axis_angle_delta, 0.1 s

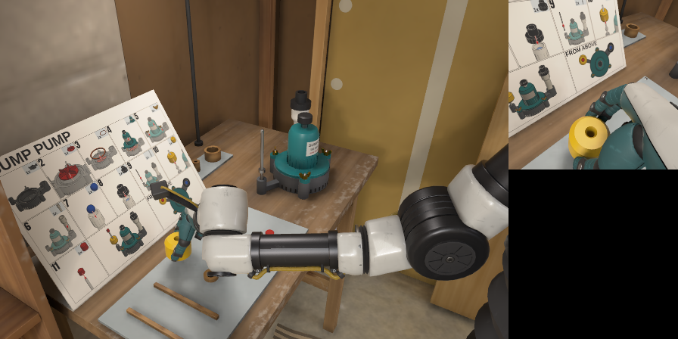R 578 -360 865, 47 3 -88, 7 -100 0, 45, tips 15 15 124, 24 75 126, 6 75 126, -10 41 57, -21 40 52. Base. Camera 373 227 1410, 8 -85 -52, -100 -10 0

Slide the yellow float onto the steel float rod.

position: -0.1 -0.1 0.1; rotation: 0.11 0.11 -0.99 0.5; gripper: 3.0; thumb: 0.1 1.5 -0.2; index: -0.1 -0.8 -0.1; middle: 0.0 -0.8 -0.2; ring: -0.1 0.1 -0.1; little: 0.0 0.0 0.0
base: 0.0 0.0 0.0
